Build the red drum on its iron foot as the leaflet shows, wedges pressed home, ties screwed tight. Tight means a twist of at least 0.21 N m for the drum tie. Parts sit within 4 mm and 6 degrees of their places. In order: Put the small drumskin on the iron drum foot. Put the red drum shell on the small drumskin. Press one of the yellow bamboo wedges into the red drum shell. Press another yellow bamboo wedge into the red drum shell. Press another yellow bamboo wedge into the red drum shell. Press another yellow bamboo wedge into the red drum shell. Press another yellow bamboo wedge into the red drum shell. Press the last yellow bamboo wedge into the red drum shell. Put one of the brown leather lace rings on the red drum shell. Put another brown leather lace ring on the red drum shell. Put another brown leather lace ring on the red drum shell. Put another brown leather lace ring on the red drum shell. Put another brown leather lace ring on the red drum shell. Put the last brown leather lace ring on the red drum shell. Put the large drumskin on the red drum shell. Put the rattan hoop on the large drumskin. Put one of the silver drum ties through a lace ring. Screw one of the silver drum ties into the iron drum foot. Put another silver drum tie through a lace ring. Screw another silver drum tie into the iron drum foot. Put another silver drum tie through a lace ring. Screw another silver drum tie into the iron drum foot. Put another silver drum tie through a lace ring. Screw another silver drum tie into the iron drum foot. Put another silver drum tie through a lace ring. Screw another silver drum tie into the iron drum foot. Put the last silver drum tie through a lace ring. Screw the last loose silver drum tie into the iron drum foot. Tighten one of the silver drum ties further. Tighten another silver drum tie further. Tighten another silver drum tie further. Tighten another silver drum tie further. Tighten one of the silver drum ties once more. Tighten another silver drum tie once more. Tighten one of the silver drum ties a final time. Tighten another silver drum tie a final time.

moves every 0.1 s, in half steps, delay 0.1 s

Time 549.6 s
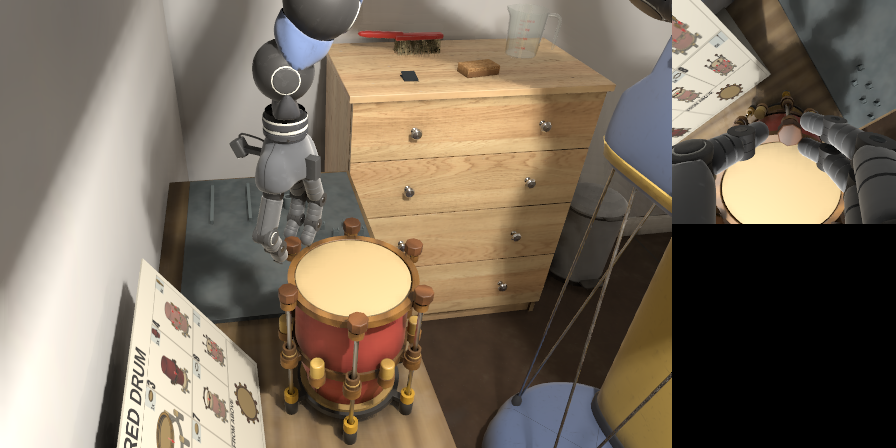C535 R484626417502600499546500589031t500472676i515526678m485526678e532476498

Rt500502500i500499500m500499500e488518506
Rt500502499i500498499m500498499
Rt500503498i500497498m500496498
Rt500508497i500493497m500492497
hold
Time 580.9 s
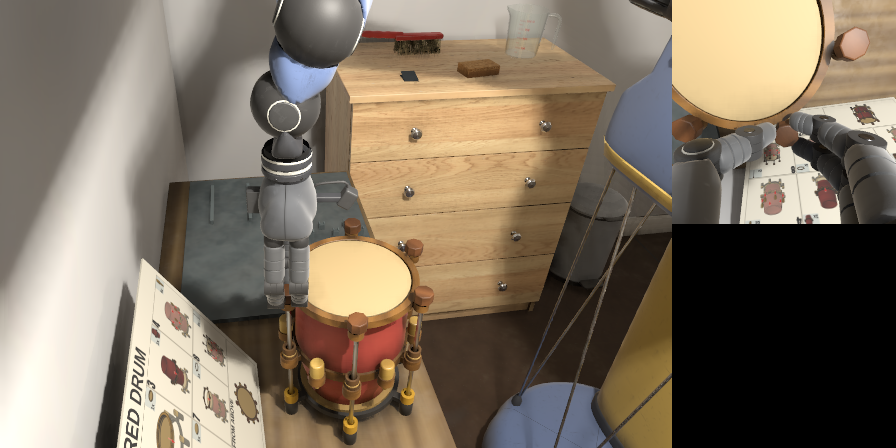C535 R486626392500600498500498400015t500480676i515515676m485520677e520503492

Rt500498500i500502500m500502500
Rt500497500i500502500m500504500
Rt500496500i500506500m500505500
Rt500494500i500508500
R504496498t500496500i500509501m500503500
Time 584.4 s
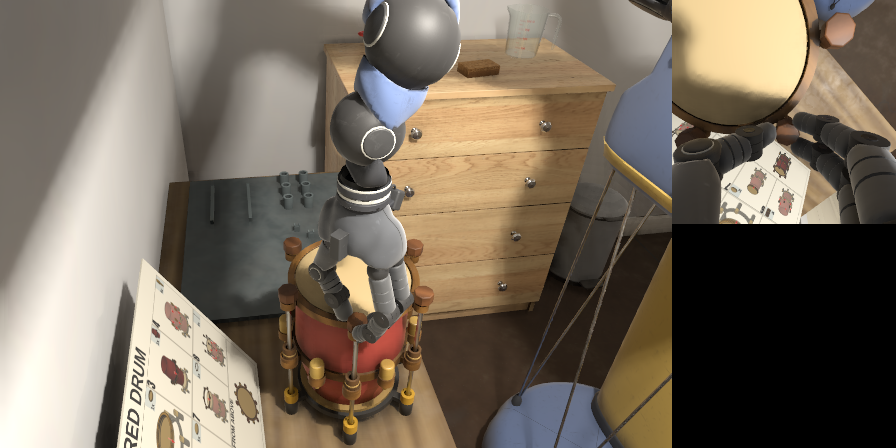C535 R509626379501600498568498427015t500480675i515517677m485519678e526495480

R504496498500584500500t500520491i500486494m500482493
R503496496500564500500i500488495
R500496496500536500500m500481492
R500496496501514502500t500519492i500491496m500480492
hold
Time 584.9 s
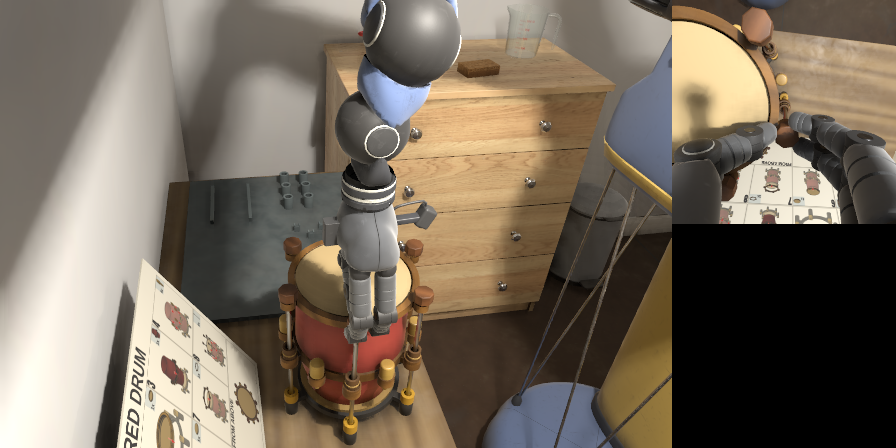C535 R510626379501600498520498402014t500481675i515514676m485521678e523500482

R498496496
Rt500515494i500494497m500484494
Rt500505498i500498499m500495498
Rt500499500i500501500m500501500
R498494496t500498500i500502500m500502500
Rt500497500i500503500m500503500
Rt500497500i500504500m500504500
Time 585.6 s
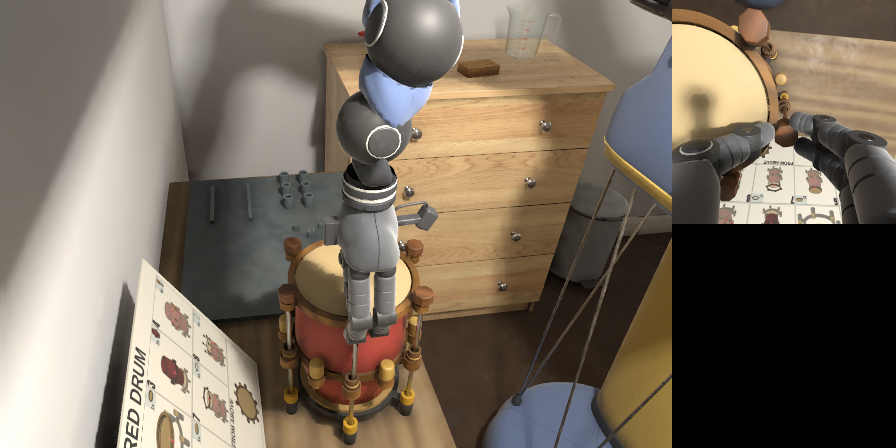C535 R509626379501600498519498402020t500478676i515517677m485523678e523500481

Rt500494500i500510500m500504500
Rt500494501i500511501
Rt500497501
Ri500503501
R504494498
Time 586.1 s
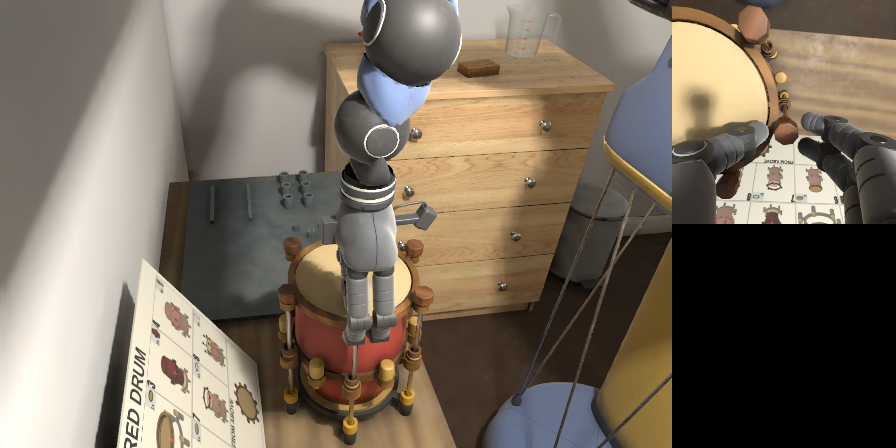C535 R509626379500600498519498402033t500472677i515528678m485527678e523500481

R504476498i500499500
R507456501500494500500i500499500
R523448511500472500500e514456513
R543454523500446500500e517446520
R559468533500424500500t500499500e517450525
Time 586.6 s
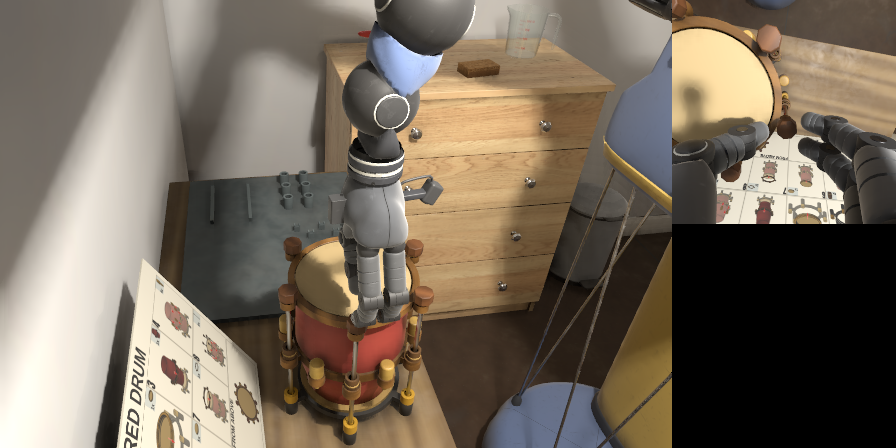C535 R513616381500600498539498408032t500472677i515527678m485527678e526490485

R569488539502412499500e515458524
R570500540502408499500e514462520
R568510537502412499500e513468516
R549530525502436499500
R529548512501464497500
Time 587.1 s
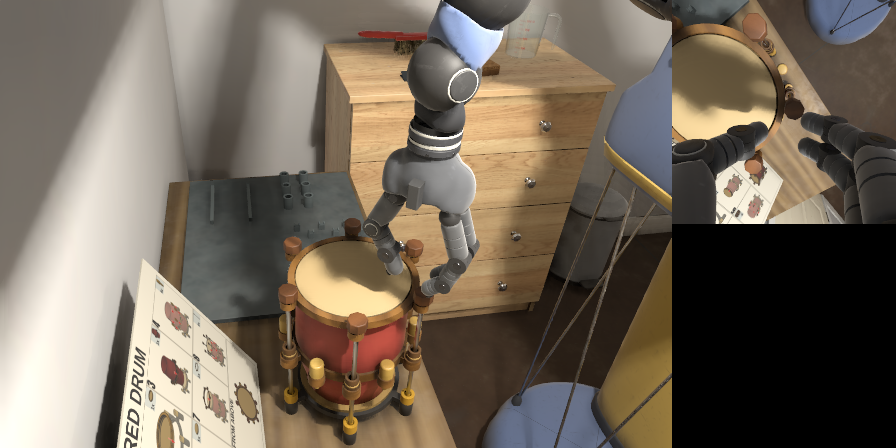C535 R530618391500600499592499460033t500471677i515527678m485527678e530481490

R513548504499486498500
R504536500500496500500
R502516499
R504502498
hold
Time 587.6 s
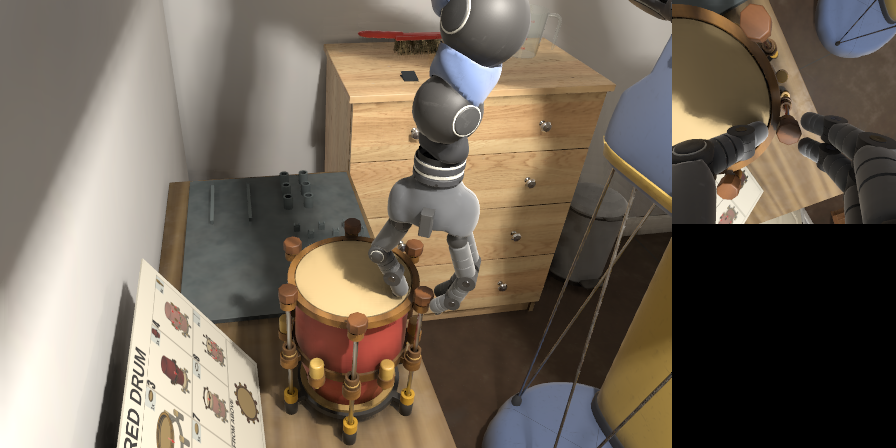C535 R531626392501600499594498466033t500471677i515527678m485527678e528486488

hold
Rt500504500i500496500m500496500
Rt500512500i500489500m500489500
Rt500506498i500496499m500496499
Rt500502500i500499500m500498500
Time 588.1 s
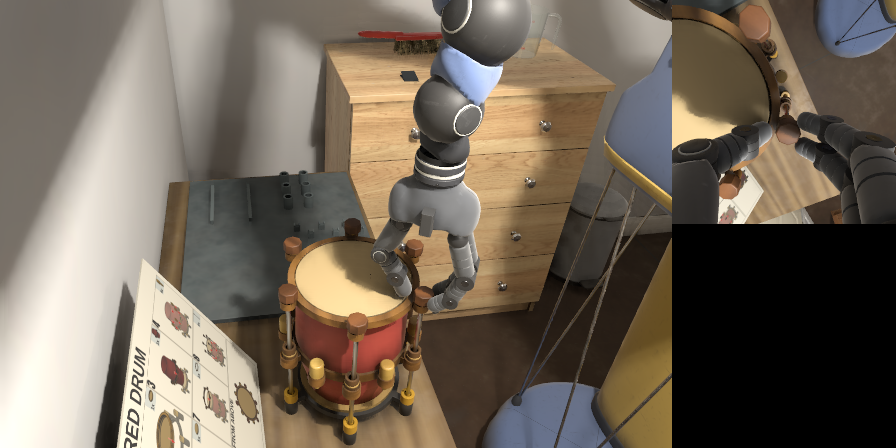C535 R531626391501600499594498466020t500479676i515522678m485521678e528486488

Rt500501499i500498499m500498499
Rt500511497i500491498m500491498
Rt500519493i500484495m500484495
Rt500522490i500481493m500482493
R502498499500504500500t500518492i500484494m500484494
R504498498500524500500t500514495i500488496m500488496
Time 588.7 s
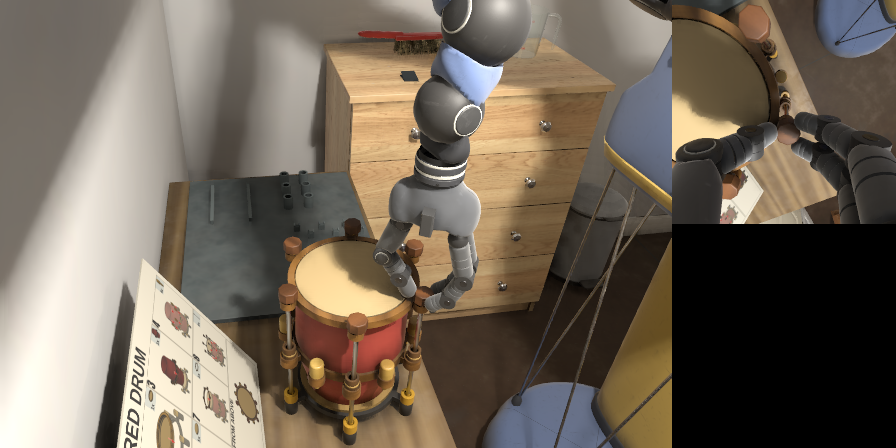C535 R531626392501600499594498466015t500482675i515520678m485519678e528486489

R504498500500548500500e490518507
R504498500500572500500t500515494i500487496m500487496
R504498500500588500500t500518492i500485495m500485494e483532511
R504498498500584500500t500520491i500485494m500483493
R505498497500570500500
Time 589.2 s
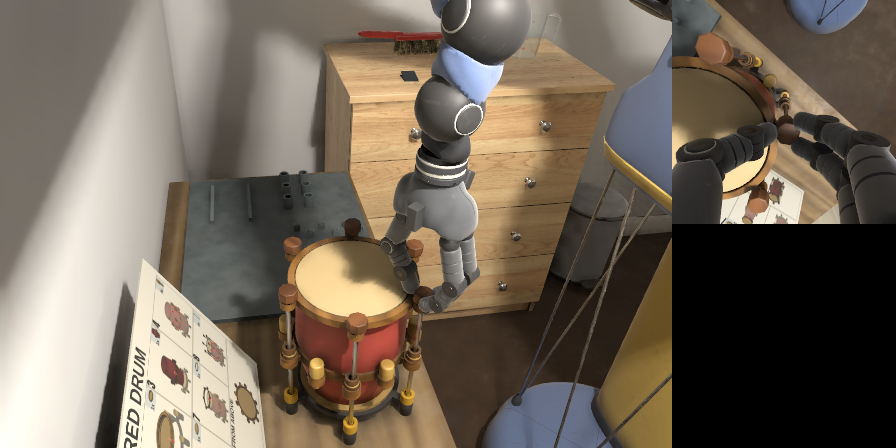C535 R532626392501600498561498421015t500482676i515518677m485519678e524492491

R503498496500544500500i500488495
R500498496500518500500t500519491i500489496
hold
hold
Rt500517493i500492497m500483494
